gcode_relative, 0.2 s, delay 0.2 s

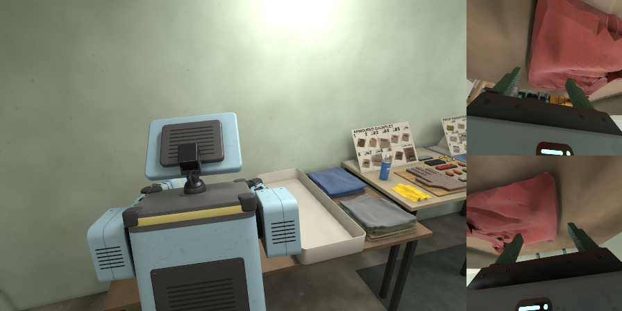R 356 67 106, 55 7 -83, -15 99 -1, 90. L 526 85 107, -51 -8 -86, 15 -99 0, 90. Base. Camera -546 -102 906, 92 -4 -40, -9 -99 -9

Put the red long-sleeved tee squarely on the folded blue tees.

T2 G91 G1 X0.0 Y0.5 Z0.0 A-0.3 B0.0 C0.1 S89.9
